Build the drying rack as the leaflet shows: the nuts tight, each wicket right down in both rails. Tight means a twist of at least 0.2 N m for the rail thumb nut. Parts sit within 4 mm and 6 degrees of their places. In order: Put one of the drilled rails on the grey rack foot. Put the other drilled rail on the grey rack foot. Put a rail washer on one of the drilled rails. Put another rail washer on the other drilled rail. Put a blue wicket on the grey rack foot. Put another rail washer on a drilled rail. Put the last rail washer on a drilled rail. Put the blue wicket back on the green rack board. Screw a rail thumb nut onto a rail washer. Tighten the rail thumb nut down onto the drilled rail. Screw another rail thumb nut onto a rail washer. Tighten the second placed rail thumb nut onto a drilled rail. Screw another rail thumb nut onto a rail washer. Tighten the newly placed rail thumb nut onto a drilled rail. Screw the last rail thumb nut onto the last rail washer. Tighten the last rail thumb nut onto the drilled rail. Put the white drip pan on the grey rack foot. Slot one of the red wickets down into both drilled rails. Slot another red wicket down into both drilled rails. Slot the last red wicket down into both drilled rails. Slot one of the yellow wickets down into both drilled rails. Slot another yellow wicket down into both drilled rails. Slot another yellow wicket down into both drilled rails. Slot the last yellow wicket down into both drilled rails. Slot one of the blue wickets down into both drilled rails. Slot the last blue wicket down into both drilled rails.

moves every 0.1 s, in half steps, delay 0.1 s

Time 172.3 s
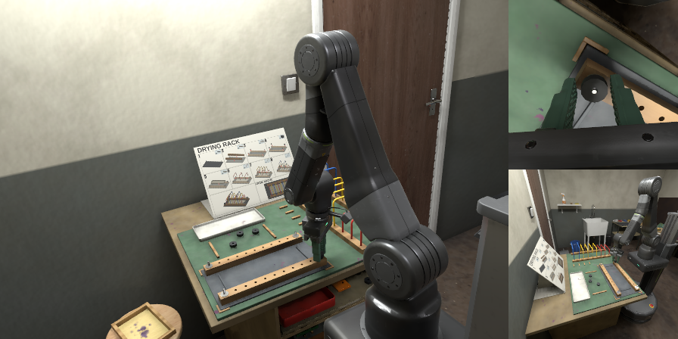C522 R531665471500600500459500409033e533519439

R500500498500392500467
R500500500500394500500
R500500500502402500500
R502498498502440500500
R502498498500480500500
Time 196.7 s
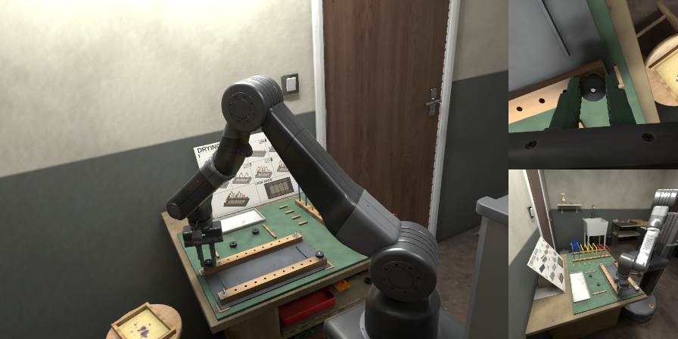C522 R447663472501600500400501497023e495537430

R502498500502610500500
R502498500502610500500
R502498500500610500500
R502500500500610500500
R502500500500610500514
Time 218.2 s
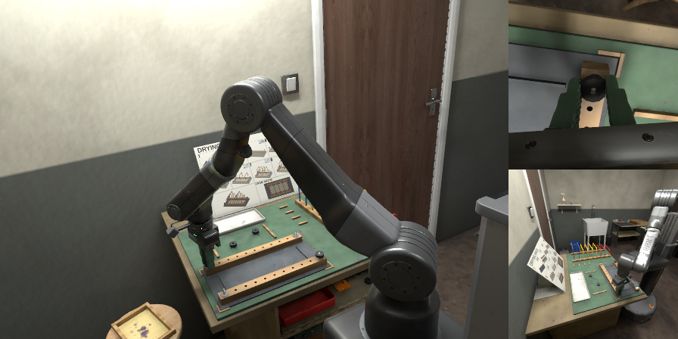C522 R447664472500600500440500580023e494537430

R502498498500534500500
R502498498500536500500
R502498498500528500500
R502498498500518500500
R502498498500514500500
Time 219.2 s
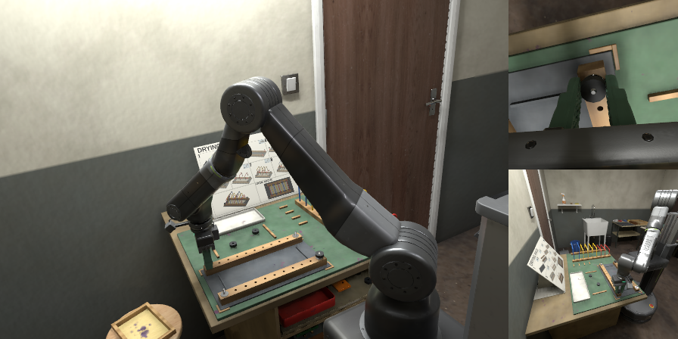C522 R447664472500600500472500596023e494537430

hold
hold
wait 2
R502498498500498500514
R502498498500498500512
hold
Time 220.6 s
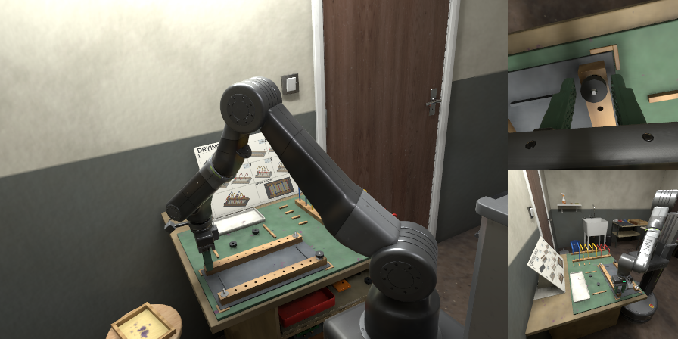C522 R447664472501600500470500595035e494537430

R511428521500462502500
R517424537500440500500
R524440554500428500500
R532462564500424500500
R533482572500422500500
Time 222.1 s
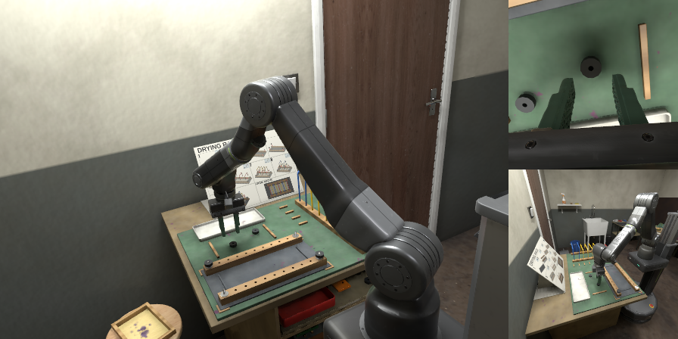C522 R462659506500600500405500470037e503540448

hold
hold
R502498498
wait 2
R504520496
R506542494
R504548496
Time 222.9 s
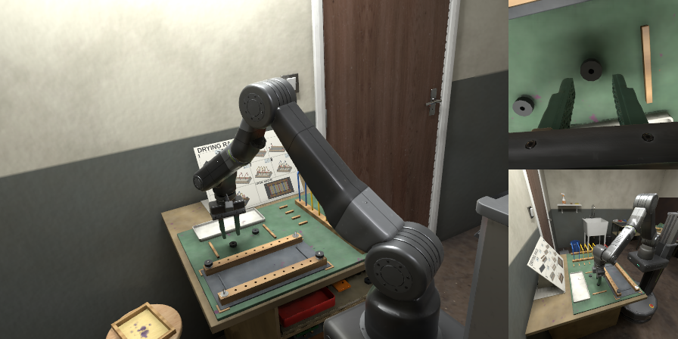C522 R462661506500600500405500469037e502541449

R502540498
R502526498
R502512498
R502504498
hold
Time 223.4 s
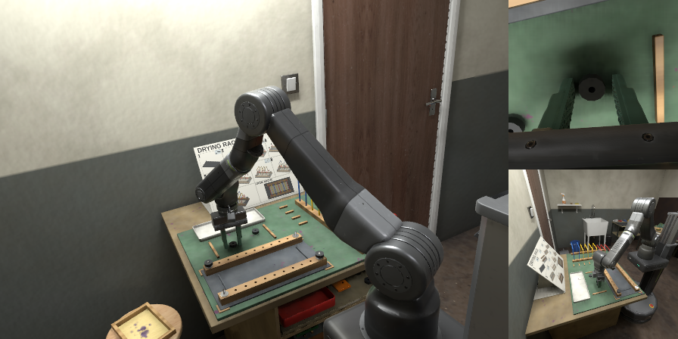C522 R462671505500600500405500469037e499546452

hold
R502498500500500500463
hold
hold
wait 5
R502478494500492500500
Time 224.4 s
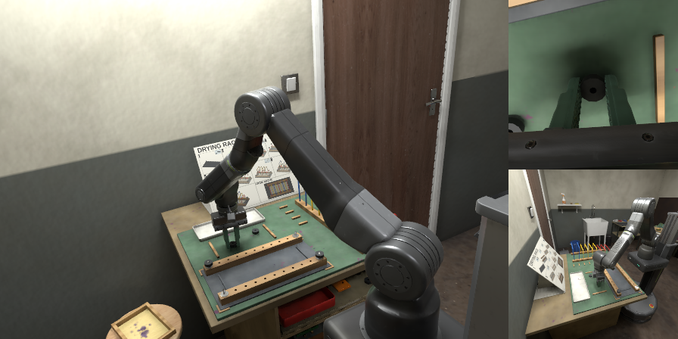C522 R462671505500600500405500469023e499546452

R503458486500478500500
R502458470500452500500
R503470456500424500500
R502478446500408500500
R502482442500402500500
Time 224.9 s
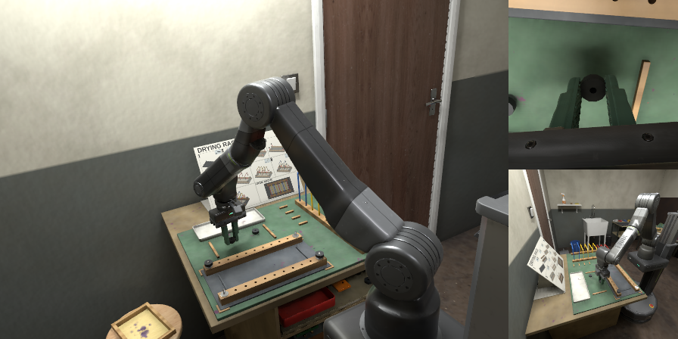C522 R462664501500600500417500445023e502539446

R500484440500400500500
R500486442498400500500
R502488442498400500500
R502490442500398500500
R502490440500398500500
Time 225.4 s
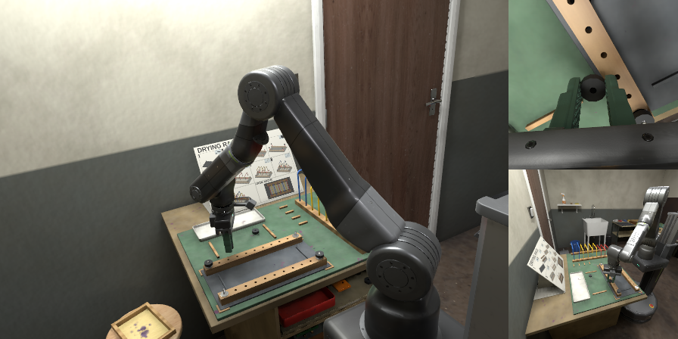C522 R462660485500600500497500400023e504533436

R500488440500400500500
R502488442500400502500
R502488442500400502500
R502490442500400500500
R500490442500398500500
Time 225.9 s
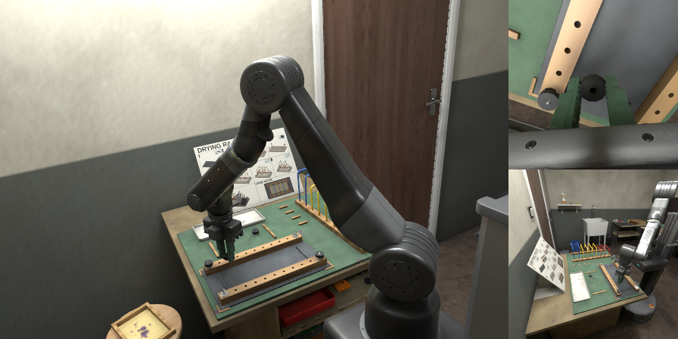C522 R463657467499600500586501449023e505527426

R500490442498398500500
R500490442500400500500
R502492440500400500500
R500492442500400500500
R502496446498406500500
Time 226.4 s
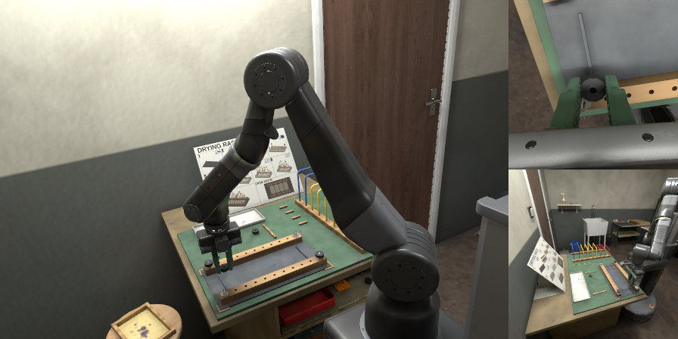C522 R462655451500600500590500543023e508523416

R503502452498416502500
R502510468500442502500
R501518482500468500500
R503516492498486500500
R502506498
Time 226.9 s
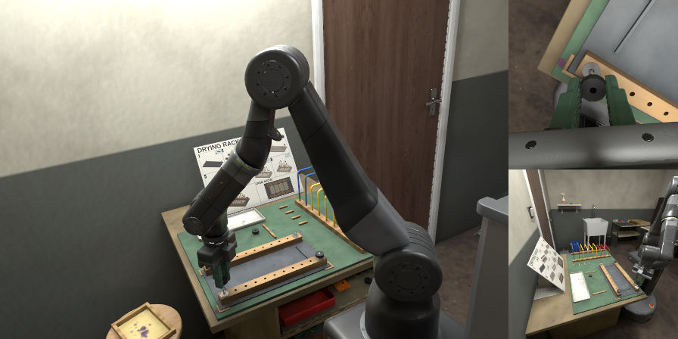C522 R462657440500600500546500589023e507522411

hold
R502500500502500500500
hold
hold
hold
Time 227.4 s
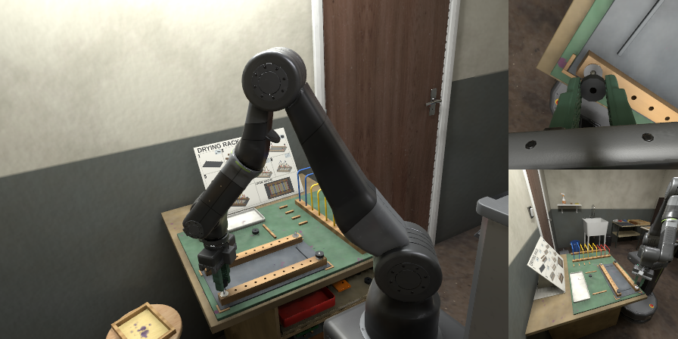C522 R462658440500600500544500590023e506523411

R502502500
R500506500
R500508500
R502506500
R502506500
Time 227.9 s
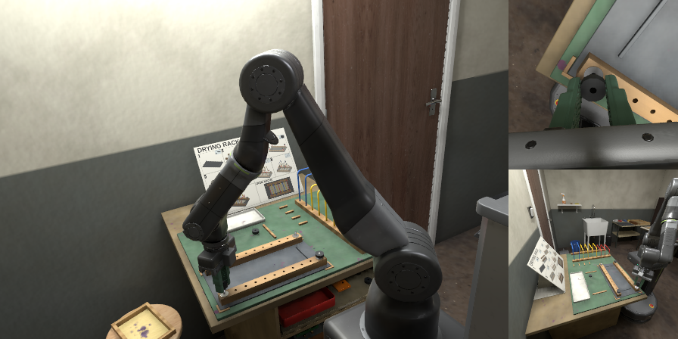C522 R462660440500600500544500590023e505524411

R502508500
R502508500
R502508500
R502510500
R502510500
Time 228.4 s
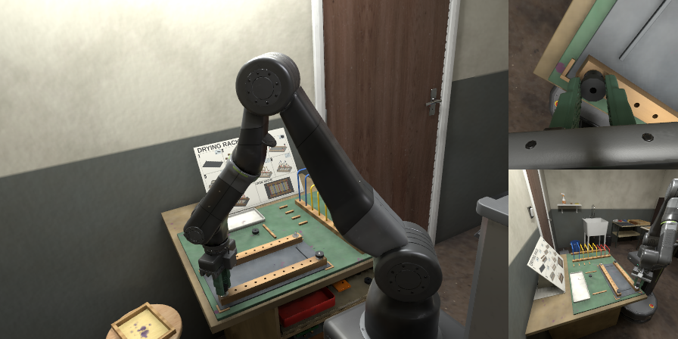C522 R462662440500600500544500590023e503525412

hold
R502498500
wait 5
R502500500500506500500
R502500500500546500500
R502500500500588500500
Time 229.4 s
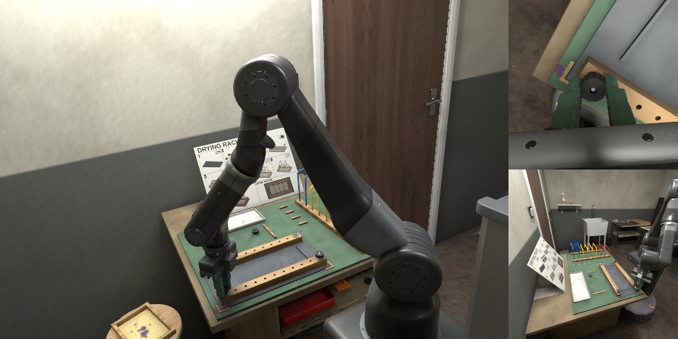C522 R462663440500600500550500587023e502526412

R502500500500606500500
R502500500500610500500
R502500500500610500500
R502500500500610500500
R502500500500610500500
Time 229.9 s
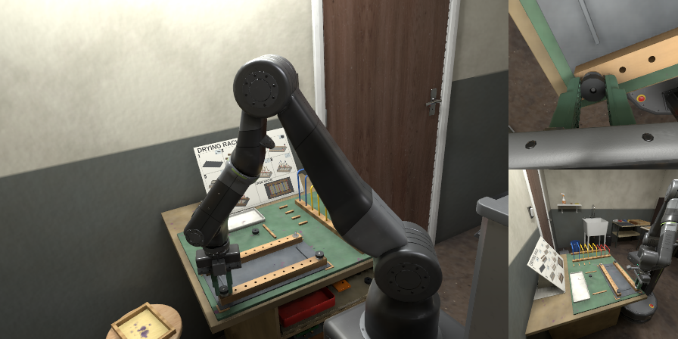C522 R462663440500600500600500503023e502526412

R502500500500610500500
R502500502500608500500
R502500502500608500500
R502500502500610500500
R502500500500610500500
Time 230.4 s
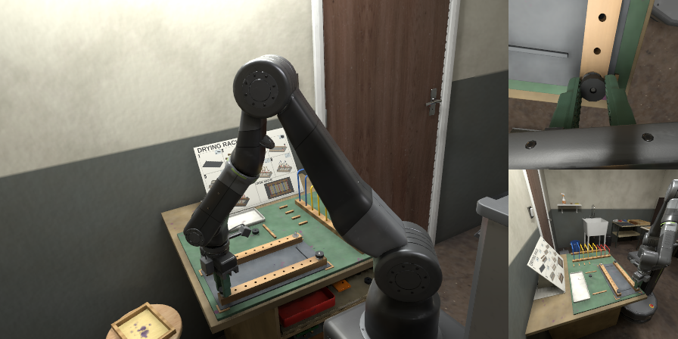C522 R462663439500600500552500415023e502526412

R502500500500610500500
R502500500500610500500
R502500500500610500500
R502500500500610500500
R502500500500610500500
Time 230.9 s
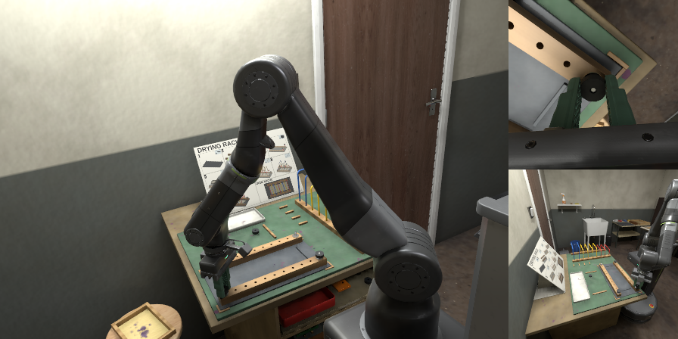C522 R461663440500600500451500413023e502526412

R502500500500610500500
R502500500500608500500
R502500500500608500500
R502498500500610500500
R502498500500610500500
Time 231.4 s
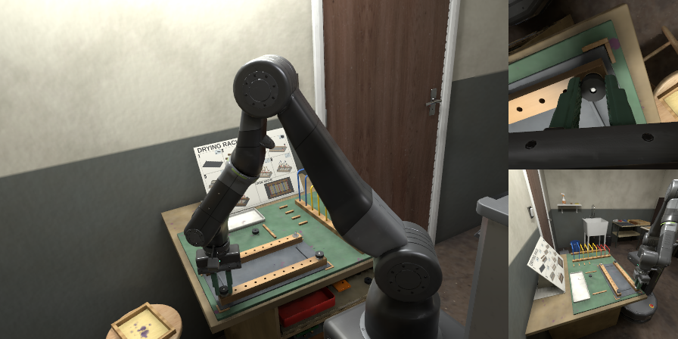C522 R461664440500600500400500499023e502526412

R502498500500610500500
R502498500500610500500
R502500500500610500500
R502500500500610500515
R502500500500610500510
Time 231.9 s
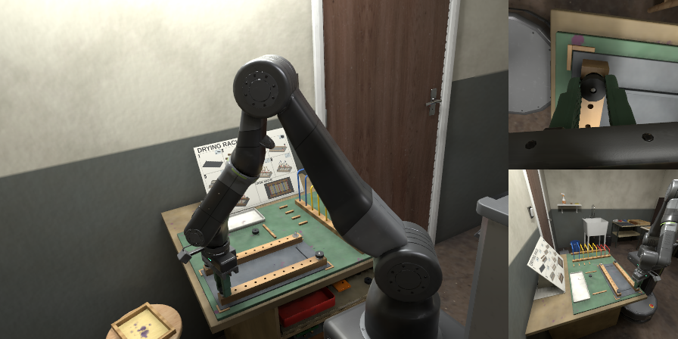C522 R462664440500600500450500586023e502526412

R502500500500602500500
R502500500500562500500
R502500500500520500500
hold
hold
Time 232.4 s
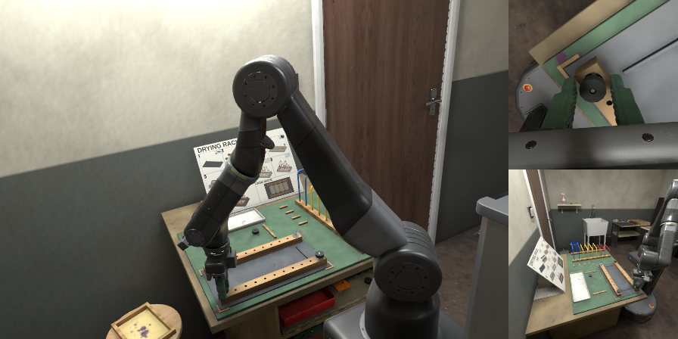C522 R462664440500600500507500600033e502526412

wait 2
R502498500500454500500
R502498500500408502500
R502498500500392502500
R502498500500390500500
R502498498500390500500
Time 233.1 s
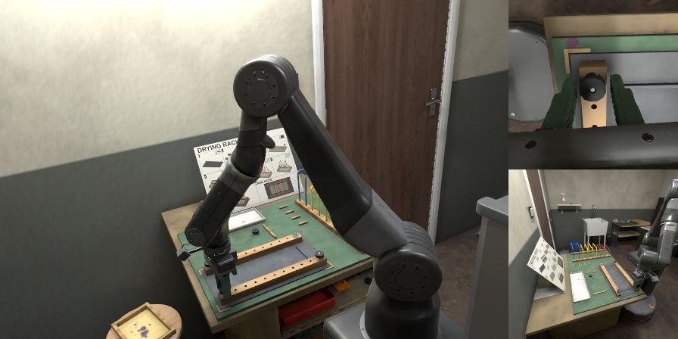C522 R462664440500600500444500583033e502526412

R500500498500390500500
R502500500500390500500
R502498500500392500500
R502498500500392500500
R502500500500390500500
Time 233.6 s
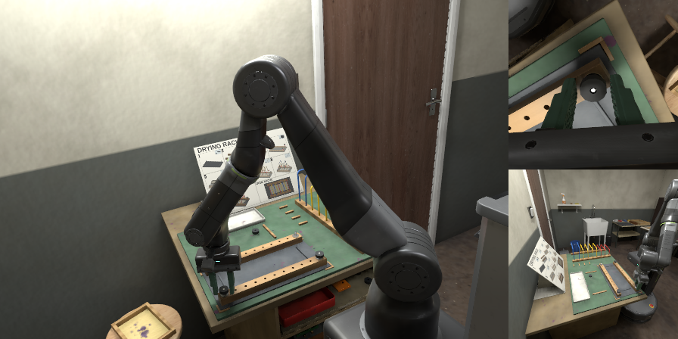C522 R461664440500600500400500492033e502526412

R502500500500390500500
R502498500500390500500
R502498500500390500500
R502498500500390502500
R502498500500392502500
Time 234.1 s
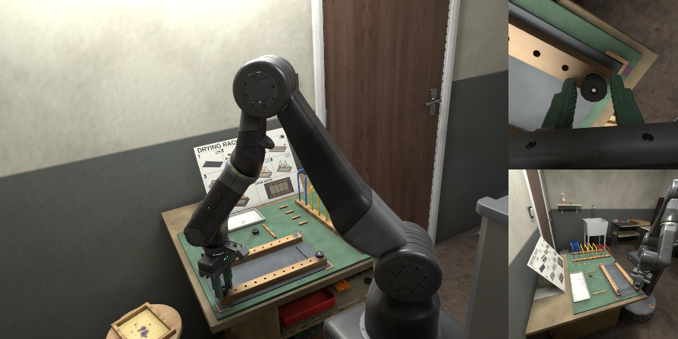C522 R461664440500600500458500409033e502526412

R502498500500392500500
R502500498500390500500
R502500498500390500500
R502498500502390500500
R502498500500390502500
